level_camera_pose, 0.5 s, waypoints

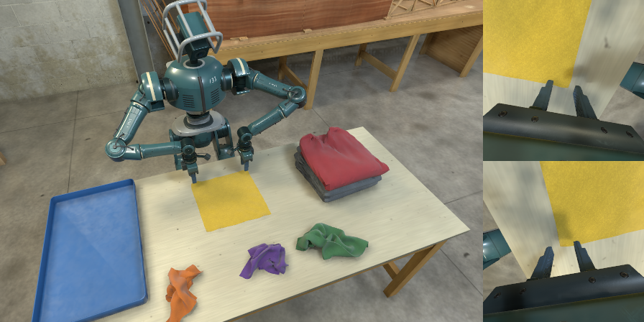R -242 1085 986, 1 100 -2, 34 -2 -94, 40. L 17 1087 1074, 1 100 -1, -34 1 94, 40. Base. Camera 1938, 0 70 71, 100 0 0
R440771497501600498534498406040 L504772518501600499466501594040 B500500500

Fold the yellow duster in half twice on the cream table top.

R440781497501600498534497406040 L504782519501600497466503594040
